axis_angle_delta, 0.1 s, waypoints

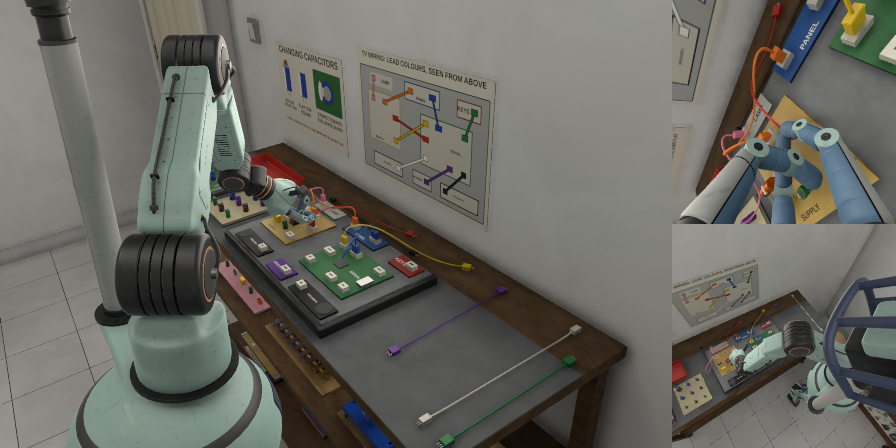R 444 420 80, 71 0 -70, -70 1 -71, 10, tips 0 28 100, 6 0 145, -5 2 145. Base. Camera -134 -715 758, 43 76 -49, 84 -53 -8

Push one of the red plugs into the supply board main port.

position: -0.2 -0.3 -1.4; rotation: 0.91 0.33 -0.26 0.3; gripper: 1.9; thumb: 0.0 0.1 0.1; index: -0.1 0.2 0.0; middle: -0.3 1.6 0.4
base: -0.1 0.1 0.0
